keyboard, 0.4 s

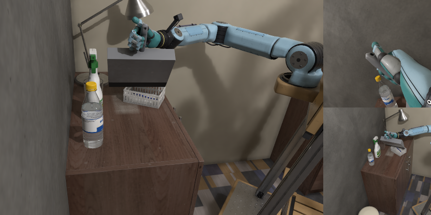R -55 229 850, -10 22 -97, -90 -43 -1, 0, tips 64 96 78, 21 45 80, 5 41 74, -11 37 68, -29 45 52. Camera 532, 4 47 88, 100 -9 0

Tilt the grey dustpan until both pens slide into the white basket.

> a2 r9 w10 k3
